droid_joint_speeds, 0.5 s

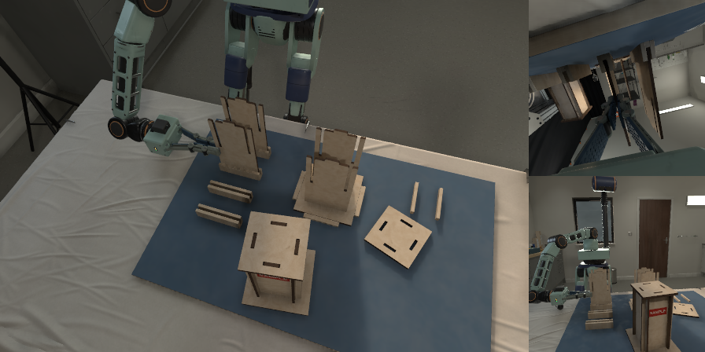R joints 28 94 8 54 61 99 32, 549 52 104, -2 100 0, -100 -2 0, 5. Torso joints 386. Base. Camera 1000 425 838, -47 -25 -85, -35 93 -8

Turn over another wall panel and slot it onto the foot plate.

[0.01, -0.11, 0.01, 0.14, 0.00, -0.02, -0.02, 1.00, 0.000, 0.000, 0.000, 0.000]
